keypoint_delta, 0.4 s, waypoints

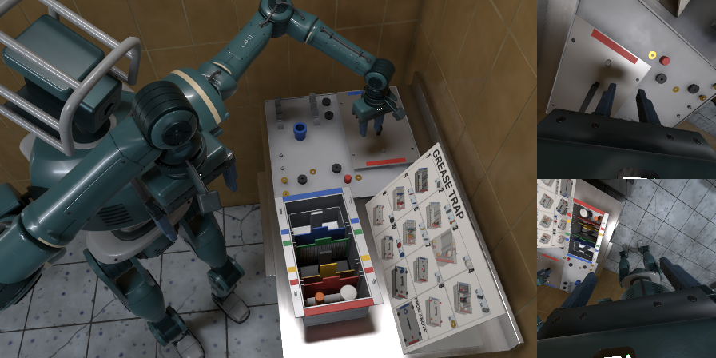R -145 582 348, 0 100 0, -72 0 -69, 110. L 221 1003 840, 0 100 -1, -91 -1 -40, 36. Base. Camera 1144, -6 83 56, 100 7 0

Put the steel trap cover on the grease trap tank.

R500500500 L542543612498501522507500485 B500500500
